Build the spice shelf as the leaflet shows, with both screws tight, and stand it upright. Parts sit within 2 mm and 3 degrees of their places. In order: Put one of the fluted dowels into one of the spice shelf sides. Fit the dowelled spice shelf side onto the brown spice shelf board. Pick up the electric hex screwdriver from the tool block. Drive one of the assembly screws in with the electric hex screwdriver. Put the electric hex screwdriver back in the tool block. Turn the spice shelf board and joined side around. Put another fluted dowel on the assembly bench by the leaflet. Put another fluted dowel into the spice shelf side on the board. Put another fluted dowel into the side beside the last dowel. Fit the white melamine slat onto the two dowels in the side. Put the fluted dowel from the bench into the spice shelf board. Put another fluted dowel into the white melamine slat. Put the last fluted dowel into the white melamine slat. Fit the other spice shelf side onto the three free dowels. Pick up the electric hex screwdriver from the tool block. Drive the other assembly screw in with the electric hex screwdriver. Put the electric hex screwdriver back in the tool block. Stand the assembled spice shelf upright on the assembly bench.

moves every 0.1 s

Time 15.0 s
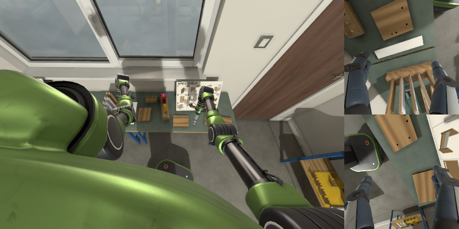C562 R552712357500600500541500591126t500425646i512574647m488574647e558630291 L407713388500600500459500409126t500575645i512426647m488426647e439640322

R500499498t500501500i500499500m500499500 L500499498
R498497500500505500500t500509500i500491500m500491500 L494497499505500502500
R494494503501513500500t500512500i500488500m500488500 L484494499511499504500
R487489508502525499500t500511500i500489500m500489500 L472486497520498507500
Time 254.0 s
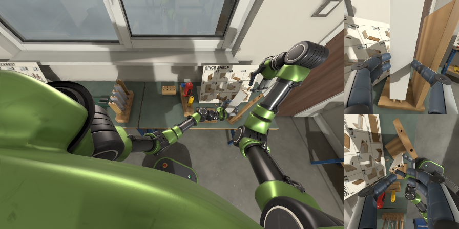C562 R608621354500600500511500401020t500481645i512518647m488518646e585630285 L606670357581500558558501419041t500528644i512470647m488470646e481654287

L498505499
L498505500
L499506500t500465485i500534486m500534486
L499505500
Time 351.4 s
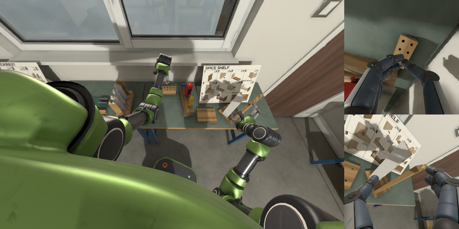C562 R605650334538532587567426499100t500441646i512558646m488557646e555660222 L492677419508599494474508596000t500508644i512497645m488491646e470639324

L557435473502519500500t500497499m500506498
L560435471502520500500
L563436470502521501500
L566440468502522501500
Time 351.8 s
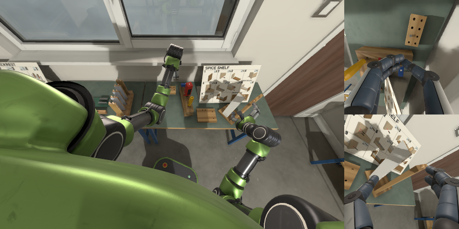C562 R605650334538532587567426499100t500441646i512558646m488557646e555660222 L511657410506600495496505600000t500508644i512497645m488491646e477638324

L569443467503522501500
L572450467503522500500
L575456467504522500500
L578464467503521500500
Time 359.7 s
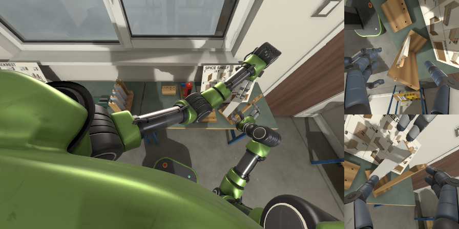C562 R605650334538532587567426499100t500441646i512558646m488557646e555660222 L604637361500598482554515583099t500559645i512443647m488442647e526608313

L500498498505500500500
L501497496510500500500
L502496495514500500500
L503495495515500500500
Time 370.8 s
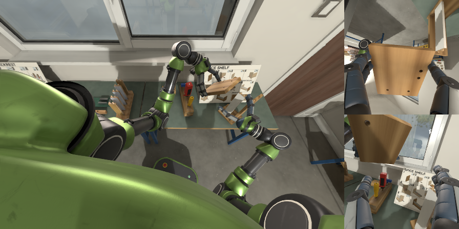C562 R579625332465485592593480532126t500425645i512574647m488574647e559660226 L553617351551558436577502564113t500564646i512434647m488434647e481641317

R460461495524468534500 L496470500491509488500
R464465497521472530500
R470471502516479523500
R475476507511486515500 L499497499
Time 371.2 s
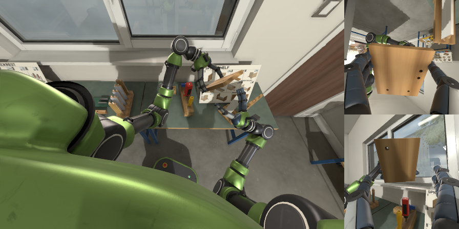C562 R568614331450453573583498555126t500425645i512574647m488574647e562659230 L553612351551551430581500559113t500564646i512434647m488434647e481639320

R479480512506492508500 L499498499499500499500
R483482515
R488487512
hold
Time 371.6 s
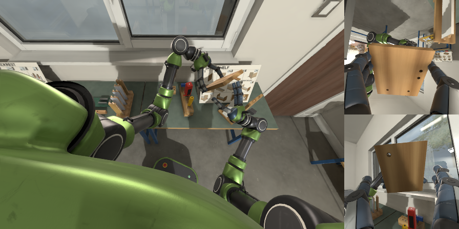C562 R563608335449448569580500559126t500425645i512574647m488574647e563659235 L553611351551550430581500559113t500564646i512434647m488434647e481639320

hold
hold
hold
hold
R496496505501500501500
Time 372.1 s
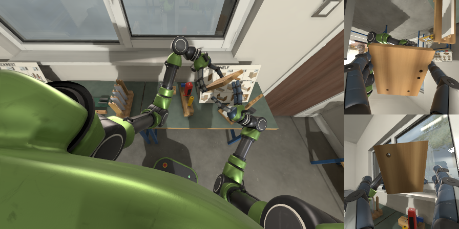C562 R562608336449448569580500559126t500425645i512574647m488574647e563659235 L553611351551550430581500559113t500564646i512434647m488434647e481639321

R493493510502500502500
R489490515503500502500
R488489516
R488488515
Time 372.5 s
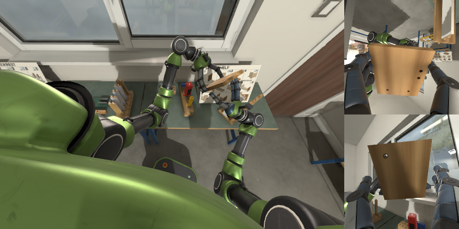C562 R560605340450445567580500559126t500425645i512574647m488574647e564658238 L553611351551550430581500559113t500564646i512434647m488434647e481639320

R490488512
R493492507
R496495503
hold
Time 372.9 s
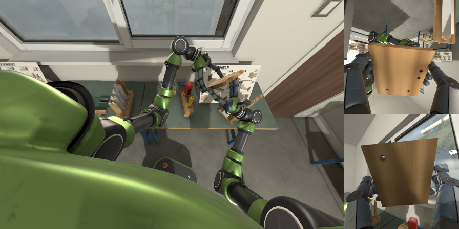C562 R558603343450445567580500559126t500425645i512574647m488574647e564658241 L553611351551550430581500559113t500564646i512434647m488434647e481639320

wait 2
Rt500505500i500496500m500496500
Ri500495500m500495500
Rt500505500
Rt500505500i500496500m500496500
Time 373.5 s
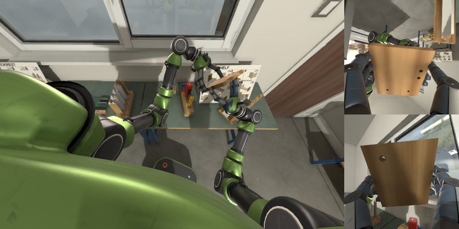C562 R558603343450445567580500559121t500431646i512569647m488569647e564658241 L553611351551550430581500559113t500564646i512434647m488434647e481639320

Rt500505500i500496500m500496500
Rt500505500i500496500m500496500
Rt500507502i500495501m500495501
Rt500526504i500481504m500481504 Li500541502m500540501
Rt500543501i500467504m500467504
Rt500548499i500462503m500462503
Rt500548498i500460502m500460502
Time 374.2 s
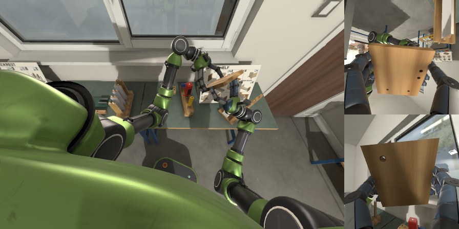C562 R557603343450445567580500559113t500437646i512567647m488567647e564658241 L553611351551550430581500559113t500564646i512434647m488434647e481639320

Rt500547497m500459501
hold
Ri500459502
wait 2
Lt500476502i500521503m500520502
Lt500499500i500500501m500500501
Lt500501500i500498500m500498500
L499499499t500502500i500497500m500497500
Lt500503501i500497500m500497500
Lt500508501i500495500m500495500
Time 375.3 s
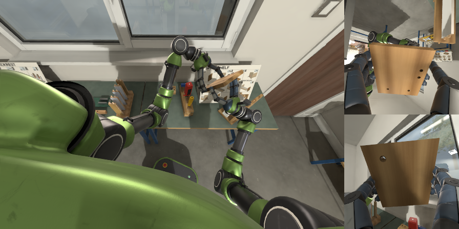C562 R558603343450445567580500559113t500437645i512567647m488567647e564658241 L553611351551550430581500559121t500568645i512430647m488431647e481639320

Lt500508500
Lm500497500
Lt500501500
hold
R500500498 L497497502
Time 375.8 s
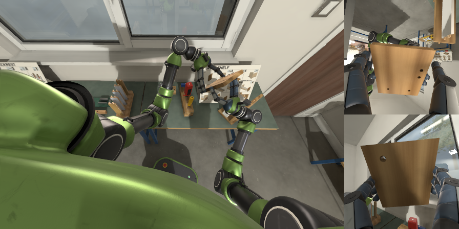C562 R558603343450445567580500559113t500437645i512567647m488567647e564658241 L553611351551550430581500559126t500575646i512426647m488426646e481639320

R503502495 L492492509
R505505492 L487487516
R506507490 L484484520
R505506492 L486486517
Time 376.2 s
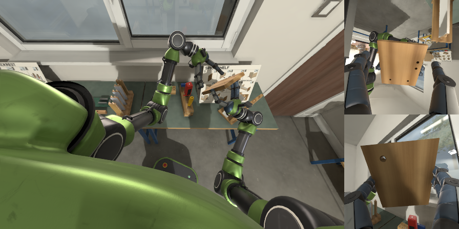C562 R559605341450445567580500559113t500437645i512567647m488567647e564658239 L549608356551550430581500559126t500575646i512426647m488426646e480637324

L490490511
R501501497 L495495504
hold
hold
hold
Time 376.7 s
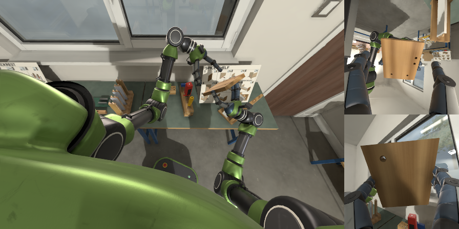C562 R560606340450445567580500559113t500437645i512567647m488567647e564658239 L547606358551550430581500559126t500575646i512426647m488426646e479635327

R505499502505503494500 Lt500492500i500508500m500509500
R512499506511507487500 Lt500488500i500512500m500512500
R523500512519512477500 Li500511500m500512500
R531501517526516469500 Lt500490499i500510499m500511499
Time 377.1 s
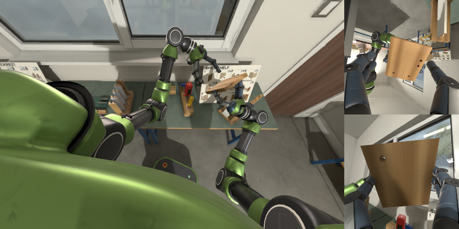C562 R564606343447444564584480551113t500437645i512567647m488567647e567657242 L547606358551550430581500559109t500564646i512438647m488438647e480635327

R536503520531517462500 Lt500490500i500511500m500511500
R537504521534516459500 Lt500489500i500511500m500511500
R535504520535513457500 Lt500489500i500512500m500512500
R533504519535510455500 Lt500489500i500511500m500512500
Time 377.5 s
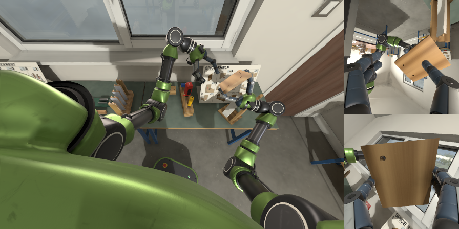C562 R575608349433449554570431521113t500437645i512567647m488567647e577652253 L547606358551550430581500559083t500551646i512451647m488452647e479635326

R531504518534507454500 Lt500489500i500511500m500512500
R529504517534505453500 Lt500489500i500512500m500512500
R527504515532502452500 Lt500489500i500512500m500512500
R525504513531499451500 L501499497499500500500t500488500i500512500m500512500
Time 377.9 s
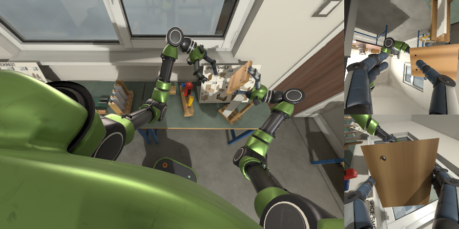C562 R584610354414471543526404486113t500437645i512567647m488567647e587644264 L547606358551550430581500559057t500539646i512464647m488465647e479635326

R524503511528496450500 L508498491492499499500t500488500i500512500m500512500
R523502509526494448500 L517497482483497498500t500488500i500512500m500512500
R524501508522492447500 L529495471469496496500t500487500i500513500m500512500
R524501506519491446500 L538493462457494495500t500487500i500511500m500510500
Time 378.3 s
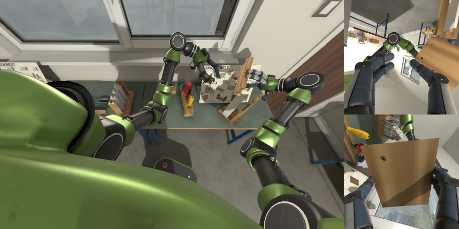C562 R592613358407512534474412460113t500437645i512567647m488567647e594636272 L553605352554533423579510560029t500524646i512478647m488479647e480637324

R525502504514490445500 L541492460449494496500t500489497i500508498m500508498
R526503503510489444500 L541491462445494497500t500497500i500503500m500503500
R528505502505489444500 L537491468443495498500t500490497i500508498m500507498
R530508501500490444500 L533492473443496500500t500482492i500515495m500514495
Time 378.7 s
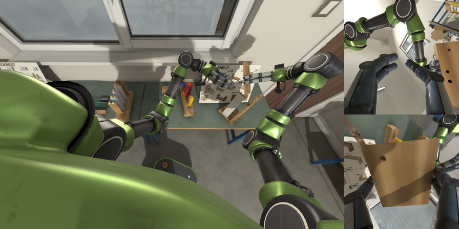C562 R602616359426561527435446446113t500437645i512567647m488567647e595629280 L567601340560484421576542549011t500514644i512485646m488486646e481644313

R532513500495491444500 L528496480442498501500t500497499i500503499m500503499
R533517500490493444500 L526499486442499503500t500507503i500496502m500496502
R533520500485494448500 L523506491442499504500t500512505
R530522500483496453500 L521511495442500505500
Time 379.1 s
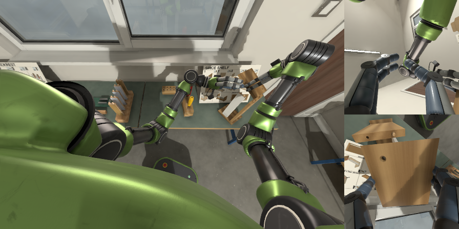C562 R614622359472595514419484444113t500437645i512567647m488567647e589627286 L575599337562443446574566515013t500516645i512485647m488485646e479650301

R524523500484498464500 L519519499443501506500
R516525500487499475500 L518525501443501507500i500499500
R509527500492500485500 L516532503443502507500
R504528500 L515539502443502508500
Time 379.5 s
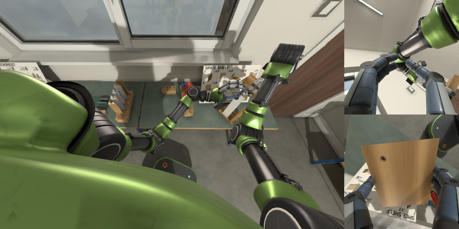C562 R621630359498600500417499444113t500437645i512567647m488567647e582629287 L582607338567427488568567470015t500517645i512484647m488484647e475655290

R500520500 L513547502443503508500
R499512499 L511554501444503509500
L507562499443503509500
L505568496444503510500
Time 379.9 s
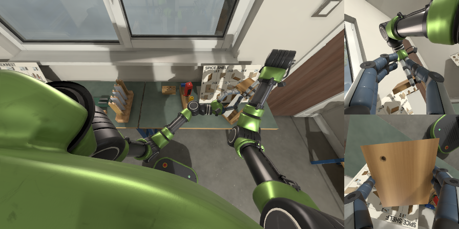C562 R621635359500600500417500444113t500437645i512567647m488567647e580631286 L585625341574440529561542433016t500517645i512484647m488484647e469658280

L502571492446503509500
L500568489451502509500
L500555489461502507500
L501539493472501505500
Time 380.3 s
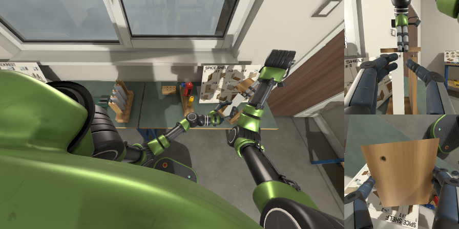C562 R621635359500600500417500444113t500437645i512567647m488567647e580631286 L586646339580468551556509418016t500517645i512484647m488484647e462659273

L506522500483500503500
L511509505
L510501505496500501500
L506499503
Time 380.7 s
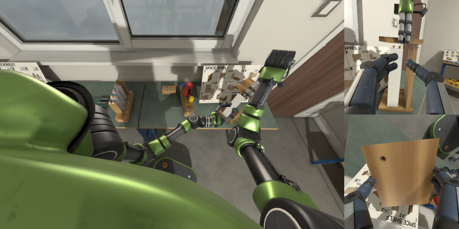C562 R621635359500600500417500444113t500437645i512567647m488567647e580631286 L589650340580476555556501417016t500517645i512484647m488484647e463659273

R499498499
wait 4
R499498500
hold
hold
R498501499500499501500
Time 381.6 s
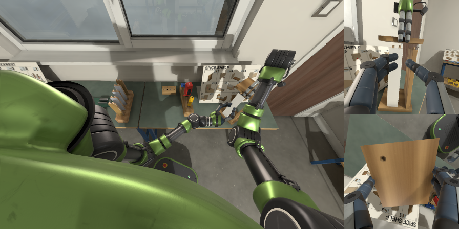C562 R621635359500600500417500444113t500437645i512567647m488567647e580631286 L590650340580476554556501417016t500517645i512484647m488484647e464659274

R499504499
R499507499500499502500
R499507499
R499506499
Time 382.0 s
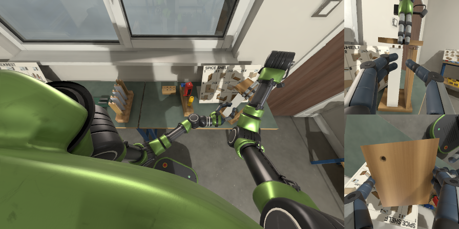C562 R620637359498600500418498443113t500437645i512567647m488567647e581632285 L590650340580476554556501417016t500517645i512484647m488484647e464659274

R499506499
R499506499
R499508499
R499509499
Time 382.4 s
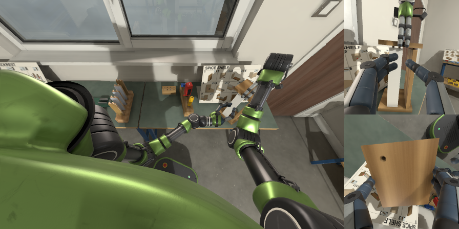C562 R621639359498600500418498443113t500437645i512567647m488567647e580633284 L590650340580476554556501417016t500517645i512484647m488484647e464659274

R499512499
R499512499500499500500
hold
Rt500547498i500461502m500461502
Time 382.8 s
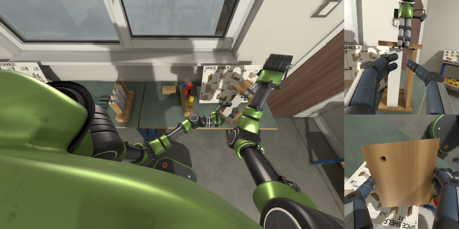C562 R621640360497600500418498443113t500437645i512567647m488567646e581633285 L590650340580476554556501417016t500517645i512484647m488484647e464659274

hold
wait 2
R499502499t500536501i500470504m500470504
R500495500t500512502i500490503m500490503
R500485500t500499500i500501500m500501500
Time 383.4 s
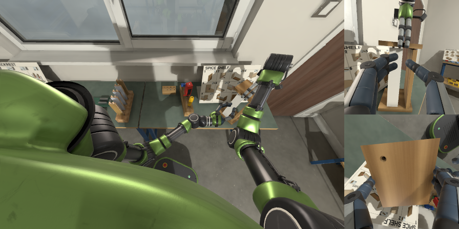C562 R621639360497600500418498443114t500437645i512568646m488568646e581632285 L590650340580476554556501417016t500517645i512484647m488484647e464659274

R500474500t500498500i500502500m500502500
R499461499t500497500i500503500m500503500
R498455498t500496500i500503500m500503500
R498458499t500490500i500504500m500504500
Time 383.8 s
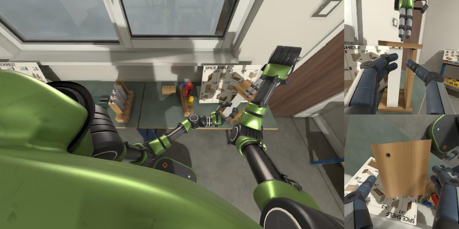C562 R621630360498600500418498443121t500434645i512572646m488572646e582629288 L590650340580476554556501417016t500517645i512484647m488484647e464659274

R499465500
R499477500
Rm500500501
hold
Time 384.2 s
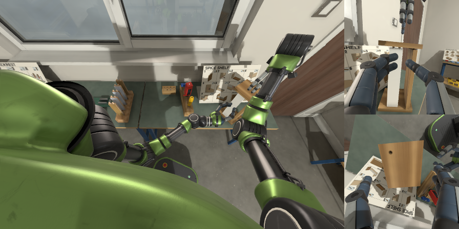C562 R621621360498600500418498443126t500425645i512575646m488575646e583624291 L590650340580476554556501417016t500517645i512484647m488484647e464659274

hold
hold
hold
R500499499
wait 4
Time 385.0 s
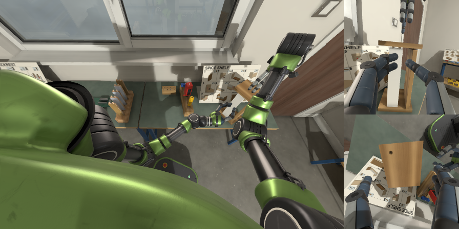C562 R621621360498600500418498443126t500425645i512575646m488574647e584624292 L590650340580476554556501417016t500517645i512484647m488484647e464659274

R511500494 L506488501497500504500
R524499488 L512476503494500508500
R543499480 L520462505491500513500
R556499474 L524454506489499517500
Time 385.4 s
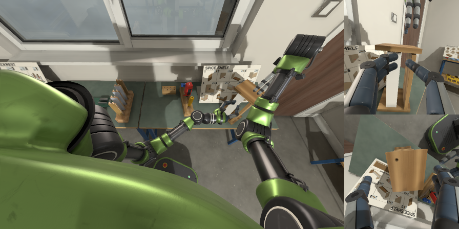C562 R630621356498600500418498443126t500425645i512575646m488574647e587624290 L594643341582487555556501417016t500517645i512484647m488484647e466659275

R555499474 L526449507488499519500
R546500478 L526450509487498519500
R528500486 L522462511489498515500
R514500493 L520476513492498510500
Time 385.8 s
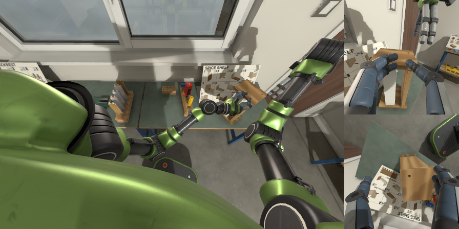C562 R643621350498600500418498443126t500425645i512575646m488574647e595623286 L602629344582510556556501417016t500517645i512484647m488484647e477656282

L523490517
L527498520
L525505518
L519509514
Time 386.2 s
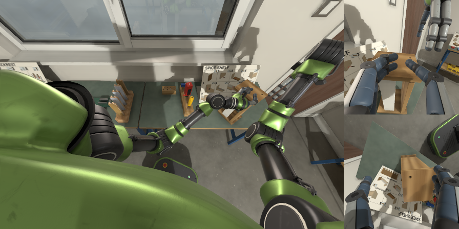C562 R644621350498600500418498443126t500425645i512575646m488574647e596623286 L611629350581513557557501418016t500517645i512484647m488484647e486652288

L511514508
L504516503
L500516501
L498516500
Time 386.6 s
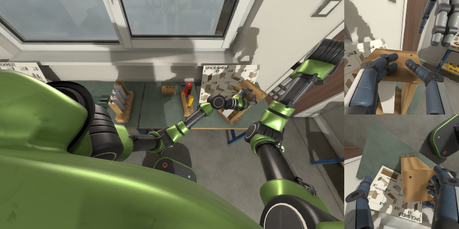C562 R644621349498600500418498443126t500425645i512575646m488574647e596623286 L613634351581513557557501418016t500517645i512484647m488484647e487651289

L498516500
L499519500
L499524500m500499500
L498527500498500502500
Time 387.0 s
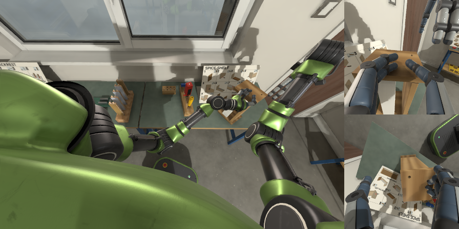C562 R644621350498600500418498443126t500425645i512575646m488574647e597623287 L613635352581510557557502418015t500517645i512484647m488485646e488652289

L498527500
hold
Lm500498501
Lm500497501
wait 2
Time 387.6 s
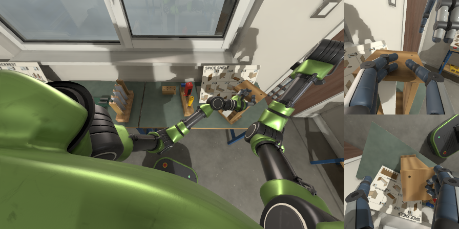C562 R645621350498600500418498443126t500425645i512575646m488574647e597623287 L614635353581509558557503418015t500517645i512484647m488485646e488652290

Lm500496501
hold
R501501503
hold
Lm500495502
hold
R501501502
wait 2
L499516500m500494502
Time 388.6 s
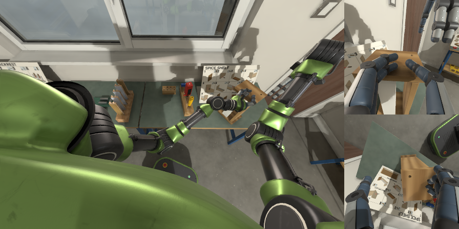C562 R645621351498600500418498443126t500425645i512575646m488574647e597623287 L614635353581509557557503418015t500517645i512484647m488485646e488652290

L499506500
L499496500
L499486500
L496481498
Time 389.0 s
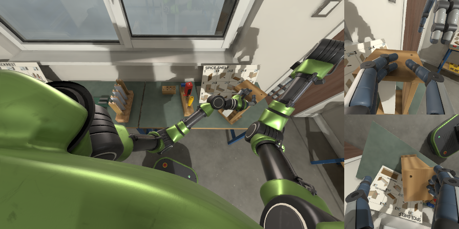C562 R644621351498600500418498443126t500425645i512575646m488574647e596623286 L613634352581513557557502418016t500517645i512484647m488483647e488651289

L492479494m500495501
L482485486m500502499
R497498498 L473492480m500504499
L467500477501500499500m500504499
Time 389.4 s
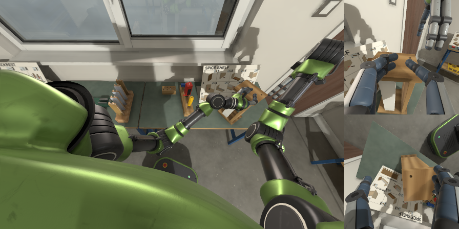C562 R644621350498600500418498443126t500425645i512575646m488574647e596623286 L609629348581514557557501418017t500517645i512484647m488481647e485653287

L467506479502500497500
L470516482505500493500
L473525486508500488500
L473537489511500484500
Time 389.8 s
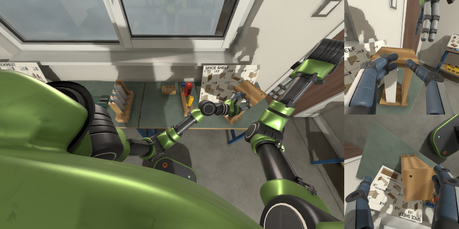C562 R644621350498600500418498443126t500425645i512575646m488574647e596623286 L599633342582507557557501418016t500517645i512484647m488483647e474657280

L473545491513500481500
L474546493513499481500
L477541496512499483500
L484528498509498488500
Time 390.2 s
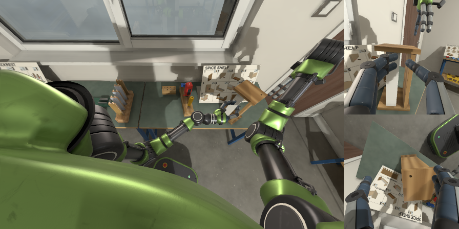C562 R644621350498600500418498443126t500425645i512575646m488574647e596623286 L592646340581483556557501418016t500517645i512484647m488483647e465659274

L490515499
hold
L498501499501500499500
hold
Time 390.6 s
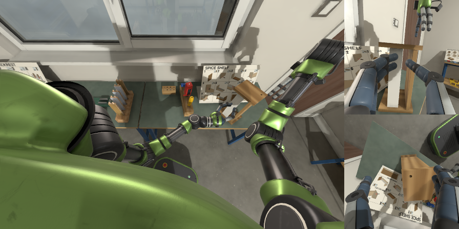C562 R644621350498600500418498443126t500425645i512575646m488574647e596623286 L590650340579476556558501418016t500517645i512484647m488483647e464659274

hold
R488502504500501500500t500503501i500496501m500497500 L489496503
R476504510500503500500t500512501i500488501m500489500 L476492509
R456508519500505500500t500513500i500487500m500488499 L457486518
